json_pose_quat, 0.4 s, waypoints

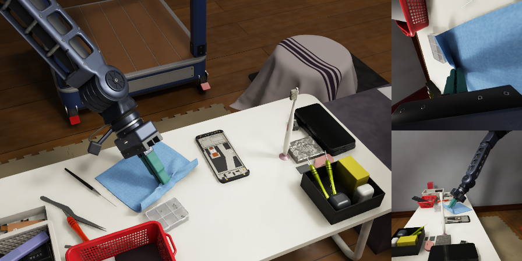R 958 -131 22, 64 30 -71, -64 -30 -71, 3. Camera 1554 -300 716, -68 28 -67, 39 92 -1
{"arm": {"position": [0.958, -0.131, 0.022], "rotation": [0.324, -0.781, 0.493, -0.205], "gripper": 0.003}}

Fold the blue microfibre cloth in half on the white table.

{"arm": {"position": [0.889, -0.164, 0.029], "rotation": [0.325, -0.781, 0.492, -0.204], "gripper": 0.000}}
